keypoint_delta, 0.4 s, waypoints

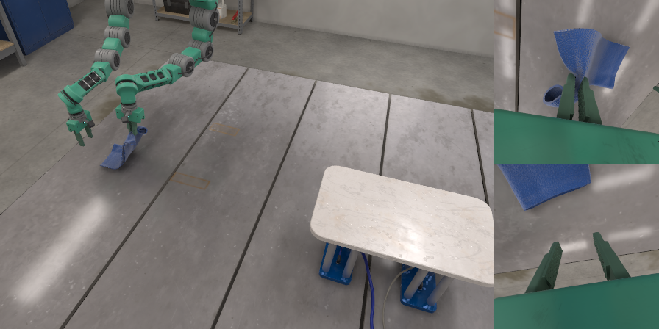R -740 1118 1352, 0 100 0, -27 0 -96, 56. L -498 1053 1316, -5 99 -10, -96 -2 26, 8. Base. Camera 1224, 1 68 73, 100 -2 0

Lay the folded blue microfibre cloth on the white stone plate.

R500393500500499501500500500 L500393500505501498496500500 B500500500
